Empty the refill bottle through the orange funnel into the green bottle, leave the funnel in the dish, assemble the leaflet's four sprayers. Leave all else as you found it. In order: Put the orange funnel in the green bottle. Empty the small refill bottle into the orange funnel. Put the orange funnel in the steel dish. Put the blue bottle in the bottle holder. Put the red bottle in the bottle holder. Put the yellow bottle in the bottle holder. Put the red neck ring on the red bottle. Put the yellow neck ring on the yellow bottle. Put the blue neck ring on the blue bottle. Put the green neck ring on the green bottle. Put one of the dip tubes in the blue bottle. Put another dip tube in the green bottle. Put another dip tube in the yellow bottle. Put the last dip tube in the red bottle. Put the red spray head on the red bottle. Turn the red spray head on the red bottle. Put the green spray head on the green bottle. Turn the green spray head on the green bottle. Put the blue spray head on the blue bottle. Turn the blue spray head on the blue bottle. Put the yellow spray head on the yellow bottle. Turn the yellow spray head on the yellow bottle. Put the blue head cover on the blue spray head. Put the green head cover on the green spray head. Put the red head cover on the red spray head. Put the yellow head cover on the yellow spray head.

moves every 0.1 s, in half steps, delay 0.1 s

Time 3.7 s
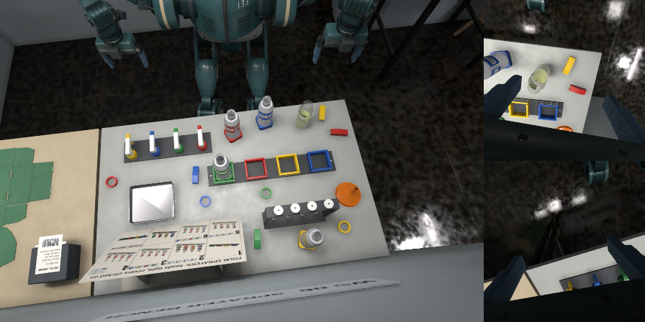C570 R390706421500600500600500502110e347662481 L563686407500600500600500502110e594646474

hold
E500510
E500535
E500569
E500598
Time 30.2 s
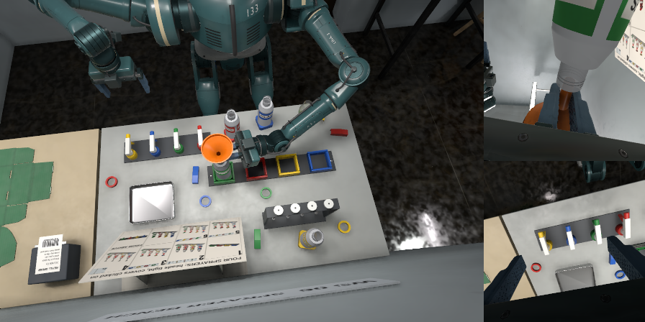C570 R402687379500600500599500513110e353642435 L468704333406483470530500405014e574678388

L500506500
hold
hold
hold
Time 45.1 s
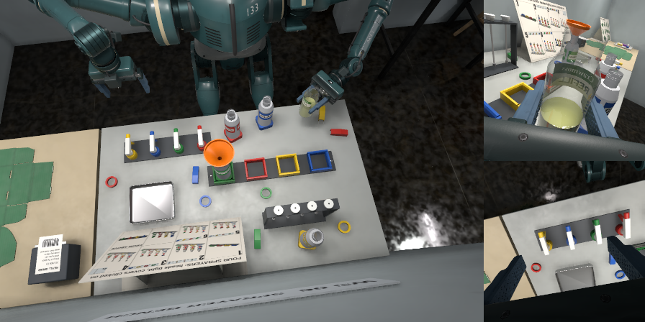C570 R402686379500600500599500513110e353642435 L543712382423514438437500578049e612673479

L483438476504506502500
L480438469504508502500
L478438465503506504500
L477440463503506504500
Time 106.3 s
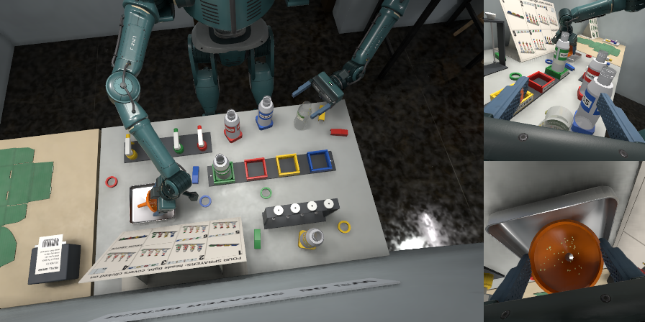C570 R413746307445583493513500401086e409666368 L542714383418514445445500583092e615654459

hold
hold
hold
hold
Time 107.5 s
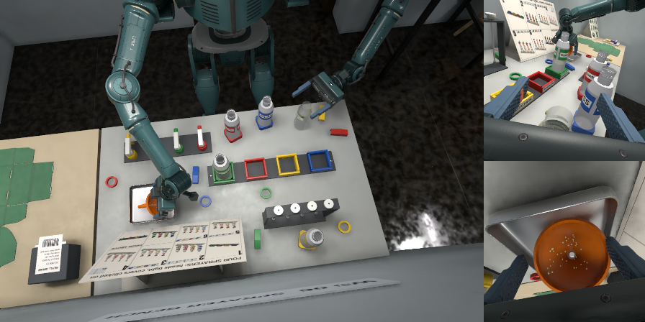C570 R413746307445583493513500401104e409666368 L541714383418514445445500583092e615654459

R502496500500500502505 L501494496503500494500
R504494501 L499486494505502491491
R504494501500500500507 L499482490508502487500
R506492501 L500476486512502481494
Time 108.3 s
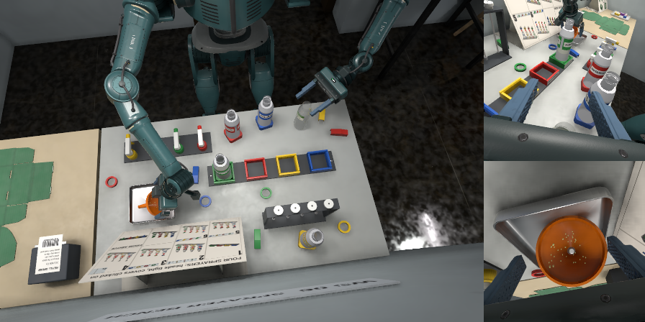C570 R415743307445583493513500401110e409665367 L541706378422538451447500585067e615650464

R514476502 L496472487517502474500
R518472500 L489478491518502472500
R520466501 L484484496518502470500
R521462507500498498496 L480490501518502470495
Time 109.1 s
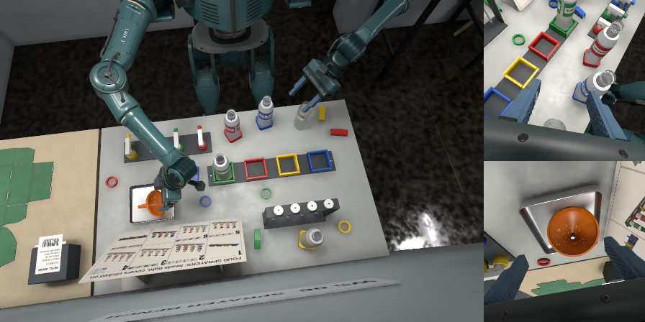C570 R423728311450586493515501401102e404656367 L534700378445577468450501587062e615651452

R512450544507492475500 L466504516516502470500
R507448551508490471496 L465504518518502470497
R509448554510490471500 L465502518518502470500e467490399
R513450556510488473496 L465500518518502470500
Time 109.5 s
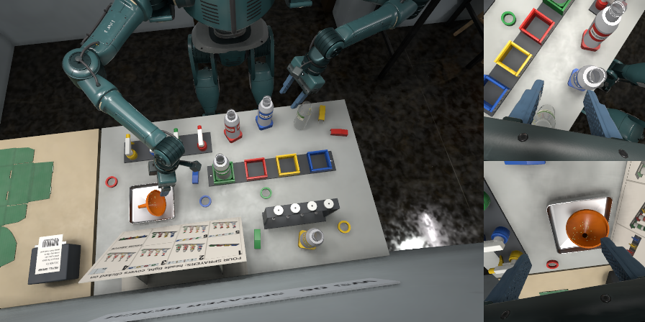C570 R425717321467594494523502403094e390649372 L526700381464591479451501587055e612653434

R517454557509484475500 L466502516516502470500
R519458559509482477496 L465506518516502472500
R520462561509478481500 L465506518515502474500
R524464562506474485496 L468508516513502477500
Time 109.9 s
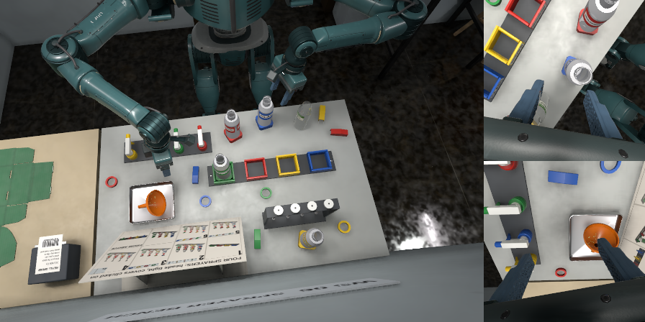C570 R429707333485599497535502406086e379645379 L519701385484598490453501588055e602650413

R529466560506472489500 L472510516511502479500
R531470558505470491496 L476510513508502485500
R531474558505470491500 L483512510507500489500
R525480554505474491496 L487512506505500493500
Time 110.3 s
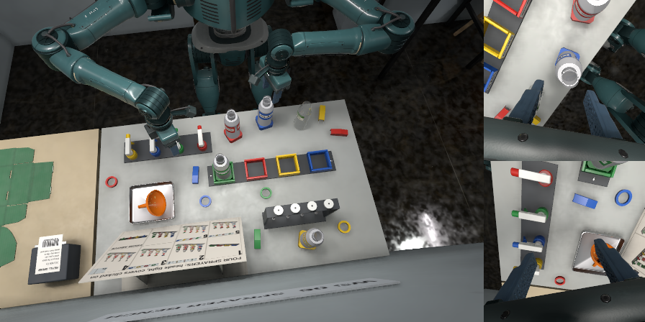C570 R435701346494600498554502416078e373644383 L513703388497600498454501589055e590649399

R520482547503478492500 L491508505502500496500
R514486534503484494496 L496504503
R511490524502488496500 L498502502
R506496513502494498496
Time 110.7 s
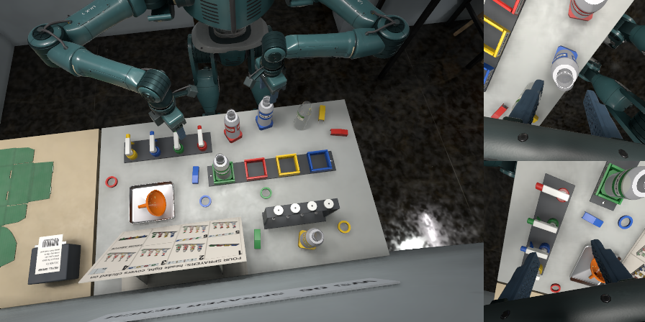C570 R438697355499600499566500425070e371643386 L512704389500600499454500589055e587649396

hold
R500500502500500500496
R500500500
R500500500500500500496
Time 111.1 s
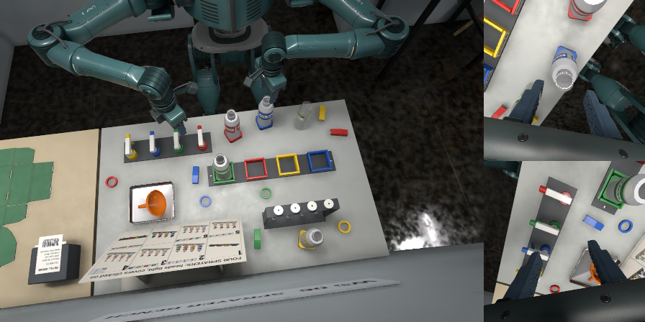C570 R439697356500600500567500426062e371643386 L512705389500600499454500589055e586650396

hold
hold
L500500498
hold
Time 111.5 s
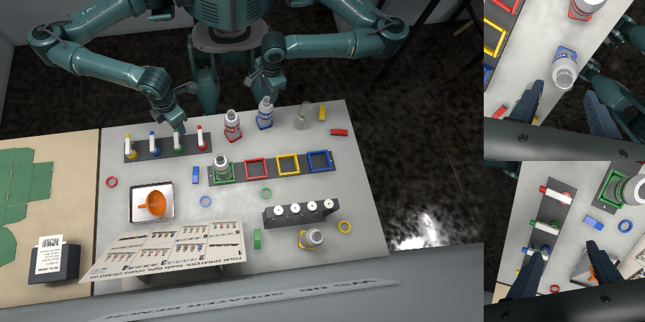C570 R439697356500600500567500426058e371643386 L512705388500600499454500589055e587650396

hold
R500500500500500500503
hold
R500500500500500500497
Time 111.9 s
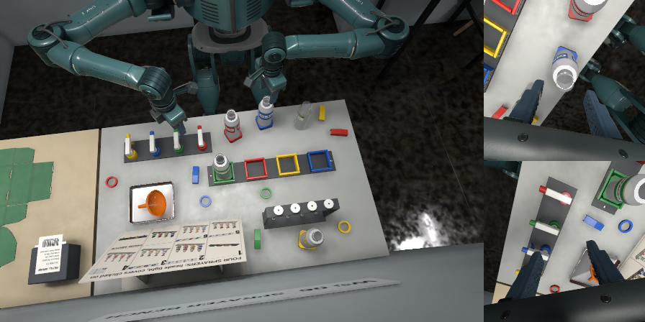C570 R439697356500600500567500426061e371643386 L512705388500600499454500589055e587650396

hold
hold
L500504500
R500500500500500500505 L500508500500500498497
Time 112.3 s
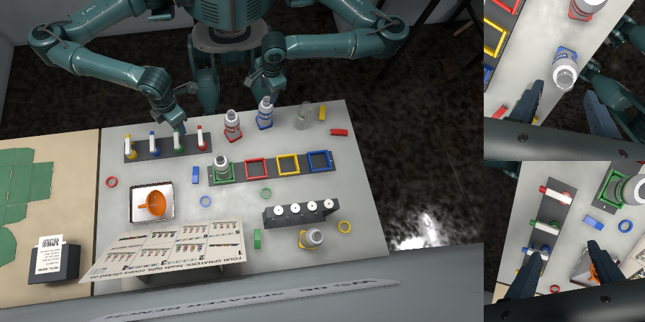C570 R439697356500600500567500426060e371643386 L512705388500600499454500589055e587650396

L500514502500500498507
L500520502500500500497
L500526502e502506500
Re500496500 L502528502500500500497
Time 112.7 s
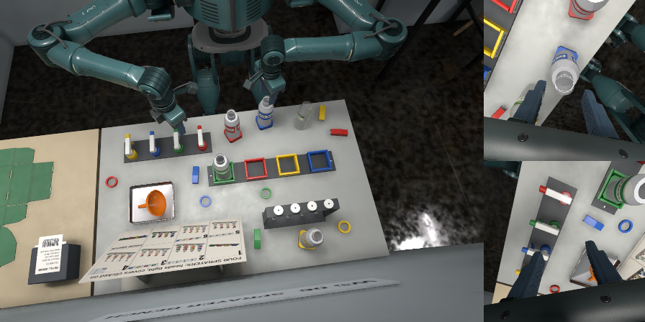C570 R439697356500600500567500426056e371643386 L512708389500600500454500589049e586651396

L502528502e500516502
L500528502
L500530500
L500520498
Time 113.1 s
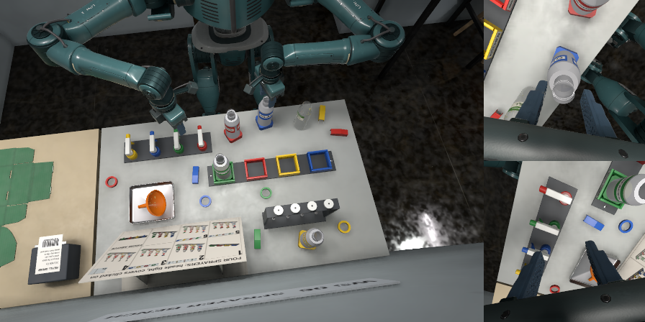C570 R439697356499600500567500426056e371642386 L512714389501600500454501589046e586654396

L500514500
L500510500
L500506500
hold
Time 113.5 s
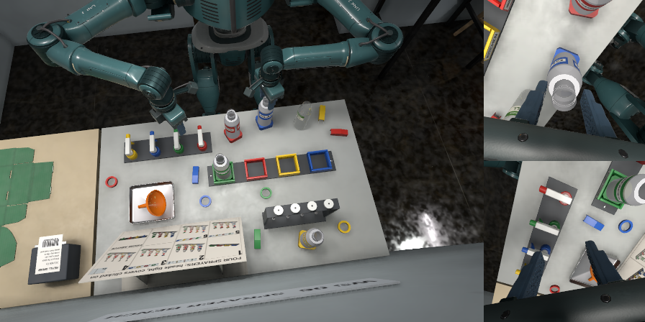C570 R439697356500600500567500426056e371642386 L512717389501600500454501589046e586656396

hold
L500500500500500500493
hold
L500500500500500500493
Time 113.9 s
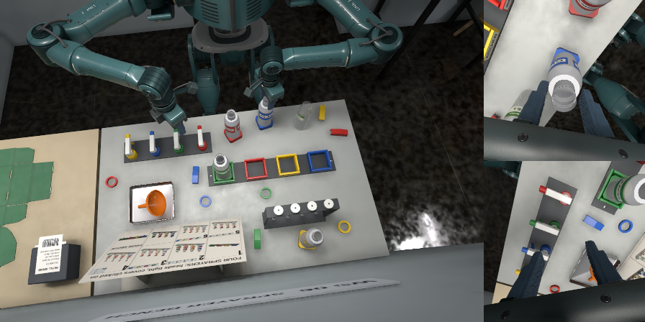C570 R439697356500600500567500426056e371642386 L512717389501600500454501589039e586656396

L500500500500500500493
L500500500500500500493
L500500500500500500493
L500500500500500500493
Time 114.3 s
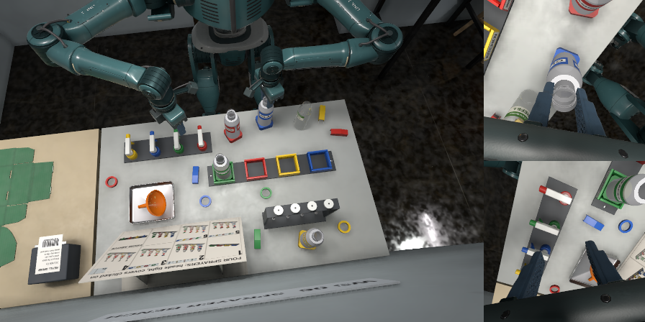C570 R439697356500600500567500426056e371642386 L512717389501600500454501589027e586656396

hold
hold
L500500500500500500493
L500500500500500500504
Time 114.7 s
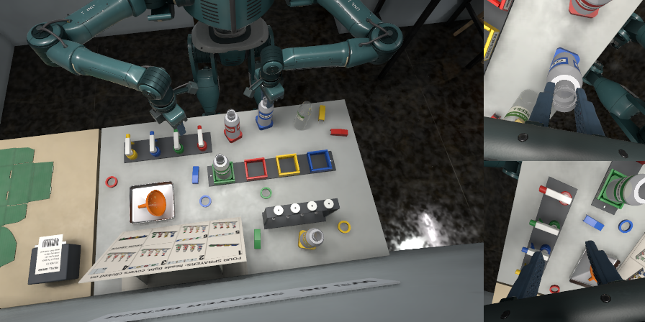C570 R439697356500600500567500426056e371642386 L512717389501600500454501589027e586656396

hold
hold
hold
hold
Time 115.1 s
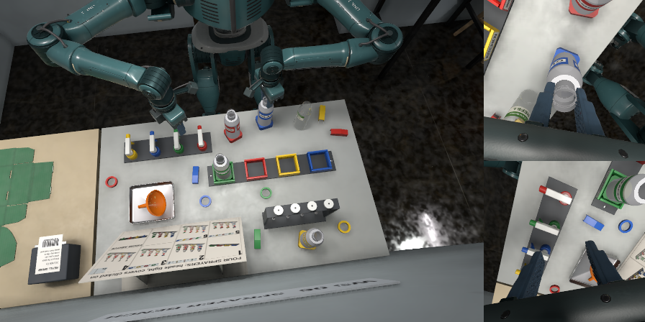C570 R439697356500600500567500426056e371642386 L512717389501600500454501589027e586656396

L500496500
L500490498
L501480496
L501472496
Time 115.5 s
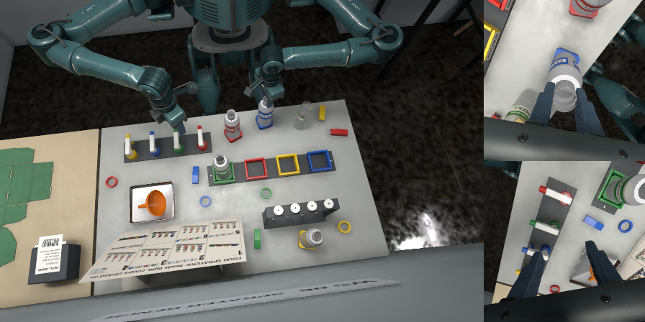C570 R439697356500600500567500426056e371642386 L512716389500600500454501589027e586656396

L501464494
L504458488
L509460479500502500500
L514464470
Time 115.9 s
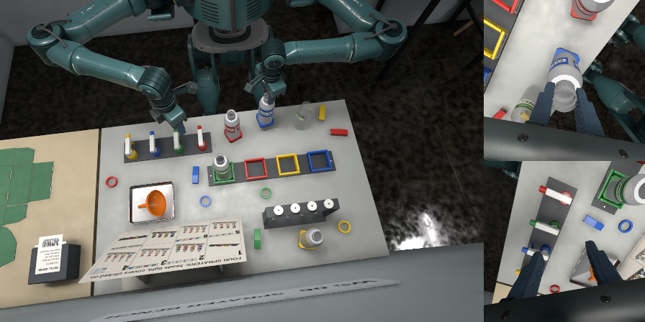C570 R439697356500600500567500426056e371642386 L512708387500600500454501589027e587652396

L522474458500504500500
L529480447500506500500
L534486438500506500500
L535488434500506500500
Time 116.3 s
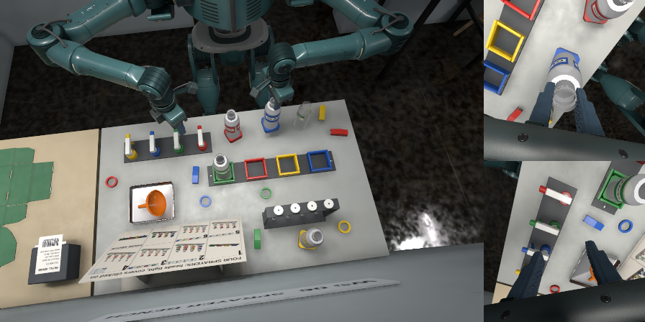C570 R439697356500600500567500426056e371642386 L517703377500600500457500590027e589649398

L535490430500506500500
R502500500 L537490430498506500500
R508502503 L543490435498506500500
R515502508500498500500 L550492442498506500500
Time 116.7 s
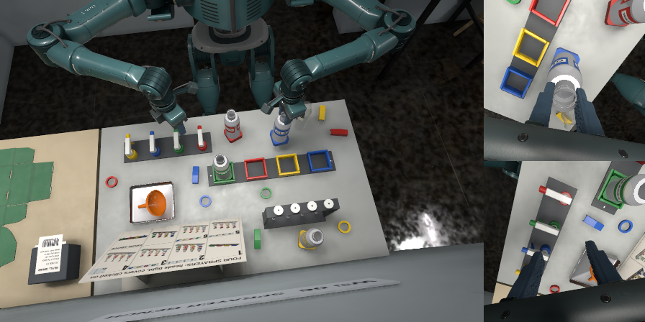C570 R439697356500600500567500426056e371642386 L525701362500600500461500592027e590648399

R530504516500496500500 L557498453500506500500
R546506522500494500500 L563500462500508500500
R555508527500492500500 L571502469500508500500
R563510530500490500500 L574502473498506500500
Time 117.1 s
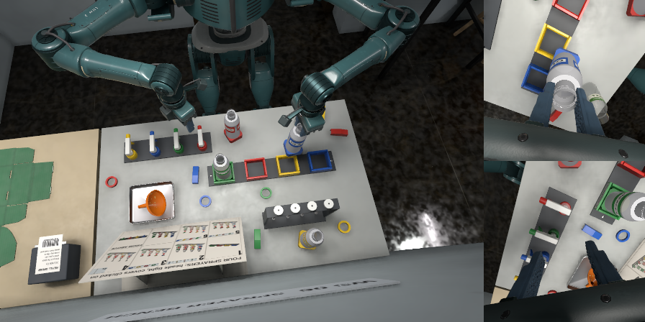C570 R447698359499600500570500428056e374642382 L538700353500600500466500594027e593648402

R564510533500490500500 L574504477500506498500
R566512533500490500500 L569506481500506498500
R564512533500490500500e554496469 L561508484500506500500e518496520
R563510530500492498500 L552512487
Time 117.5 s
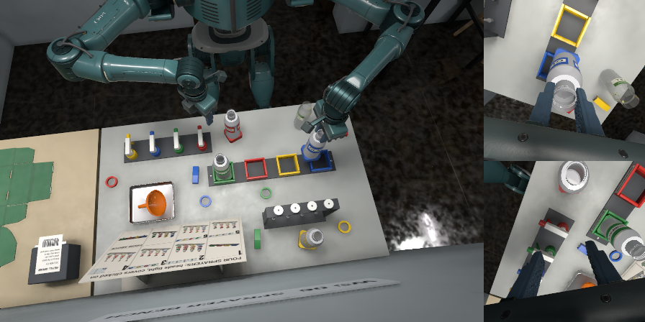C570 R460700366499600500575500434056e385643375 L553701348500600500471500596027e598648407

R559508528500492498500 L540516489500502500500
R555510527502492500500 L527520491
R549512525502494500500 L517522496
R544512522 L510518497
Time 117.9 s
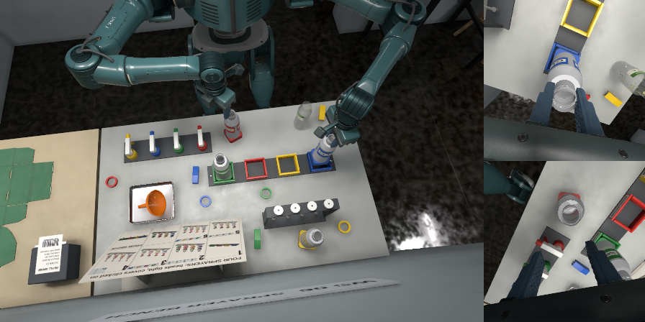C570 R473702372499600500579501438056e397643369 L561705346500600500472500596027e600649410

R534512517 L506512497
R525512511 L504508499
R517510506
R512506504
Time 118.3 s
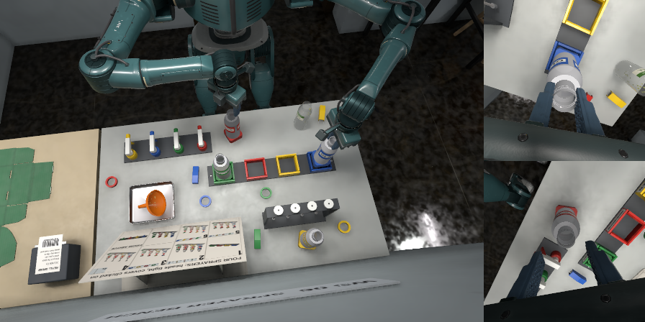C570 R479705375499600500579501439056e405644367 L562708346500600500472500596027e600650410

hold
hold
hold
L500500500
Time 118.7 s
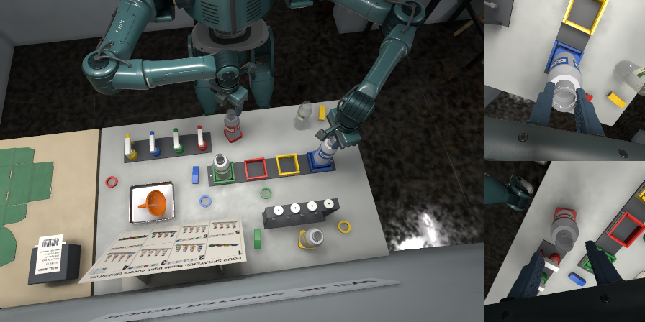C570 R480705376500600500579501438056e407645366 L562708346500600500472500596027e600650410

L500502500
L500506500
L502510498
L502510498
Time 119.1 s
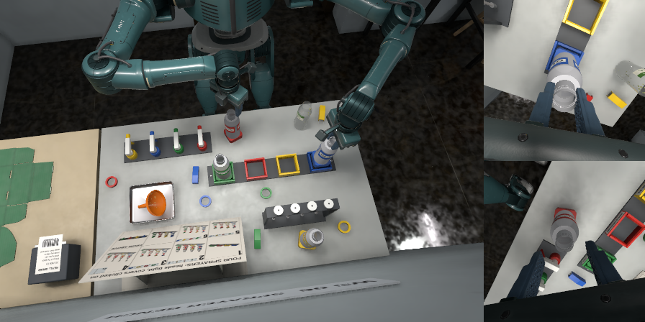C570 R480705376500600500579501439056e406645366 L562709346500600500472500596027e600650410

L500510500
L498510500
L498510500
L500510500
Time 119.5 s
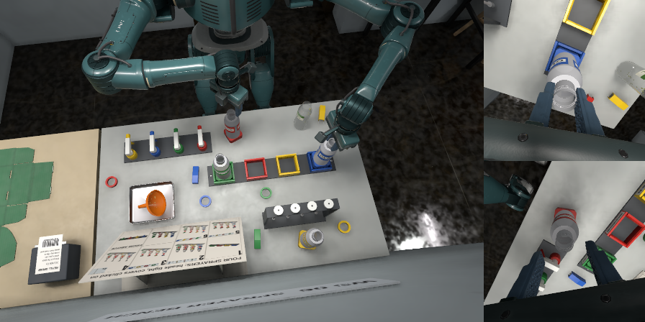C570 R480705376500600500579501439056e406645366 L562711345500600500472500596027e600651410

L500510500
L500510500
L500510500
L500510500
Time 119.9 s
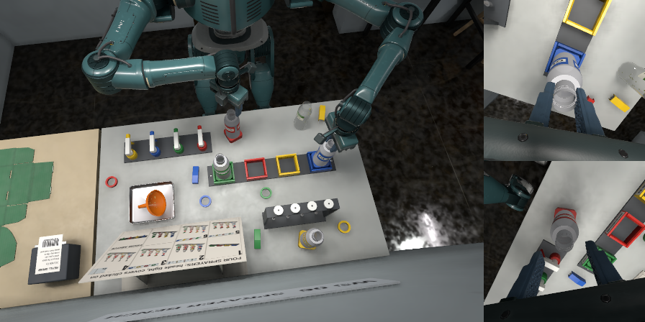C570 R480705376500600500579501439056e406645366 L562713345500600500472500596027e600652410

L500512500
L500512500
L500510500
L500508500
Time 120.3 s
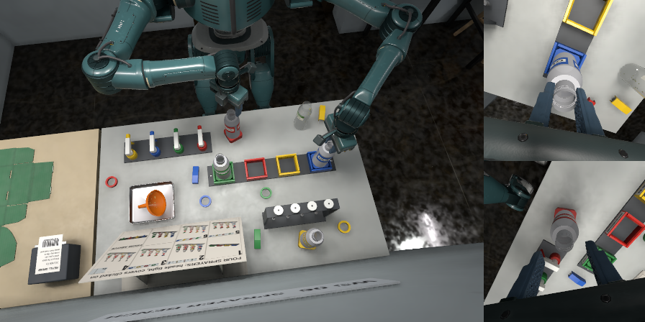C570 R480705376500600500579501439056e406645366 L562715345500600500472500596027e600653410

L500510500
L500500500
hold
hold
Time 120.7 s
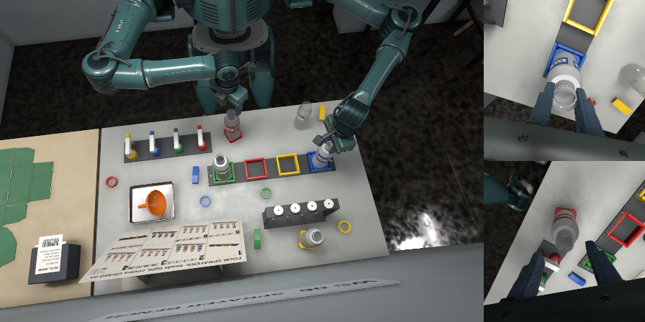C570 R480705376500600500579500439056e406645366 L562716345500600500472500596027e600653410

hold
hold
hold
L500500500500500500523
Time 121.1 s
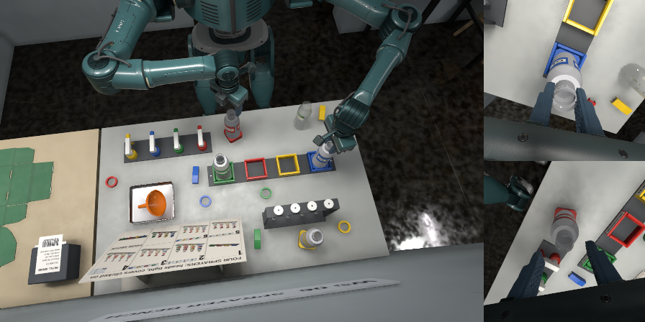C570 R480705376500600500579501439056e406645366 L562716345500600500472500596027e600653410

hold
hold
hold
hold
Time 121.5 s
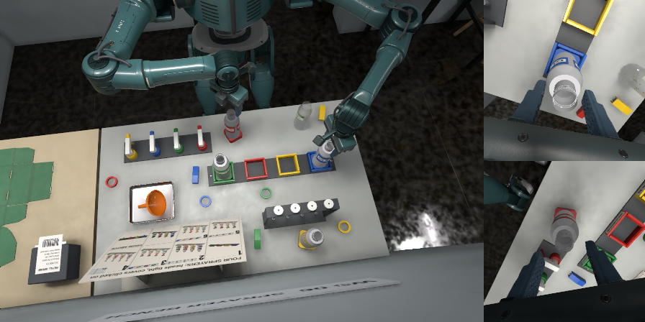C570 R480705376500600500579501439056e406645366 L562716345500600500472500596050e600653410

hold
R500504500 L500494500
R500508500500500500497 L500488500
R498514500500500500507 L500476500
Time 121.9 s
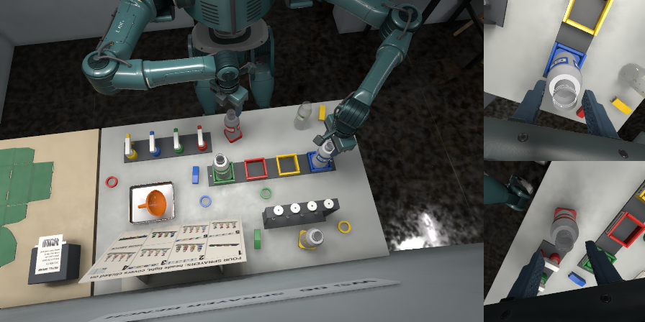C570 R480706376500600500579501439056e406645366 L562715345500600500472500596050e600653410

R498518500500500500505 L500468500
R498524500500500500506 L500458500
R500528500500500500505 L500452500
R500530500 L498448500
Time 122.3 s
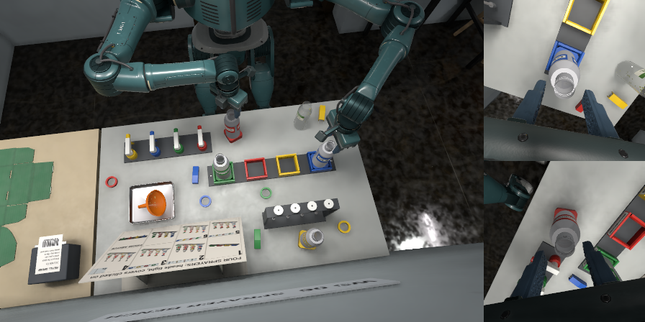C570 R480710376499600500579501439046e406647366 L562708345500600500472500596050e600651410

R500528500 L500450498
R500526500 L504450497
R500522500 L507454495
R500516500 L509458493
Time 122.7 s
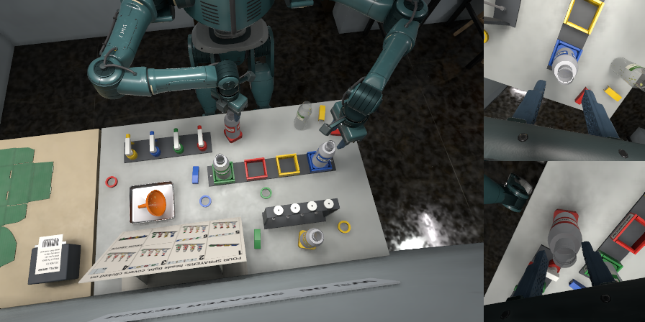C570 R480716376499600500579501439046e407650366 L562697345500600500472500596050e600647410

R500510500 L511464491
L511474491
L507484495
hold
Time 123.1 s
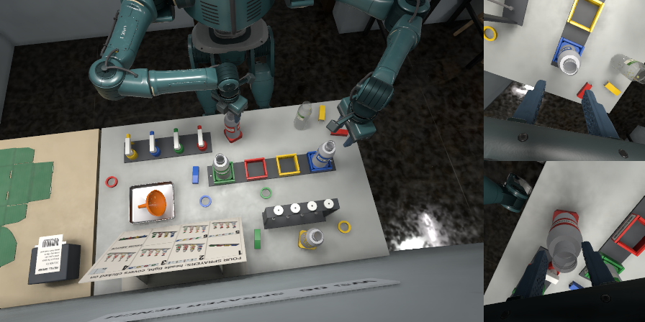C570 R480718375500600500579501439046e407652366 L565690343500600500472500596050e599644409

R500500500
L500500500
hold
R500500500500500500493
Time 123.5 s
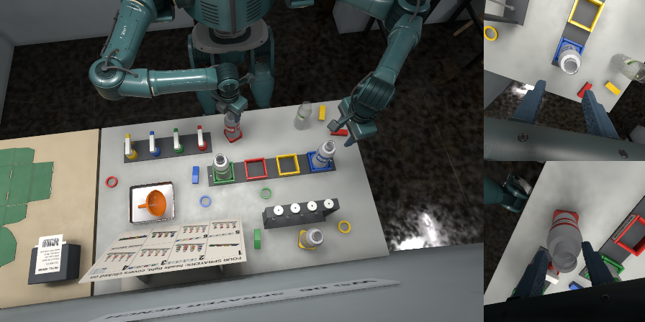C570 R480718375500600500579501439046e407652366 L565690343500600500472500596050e599644409

hold
hold
R500500500500500500493
hold
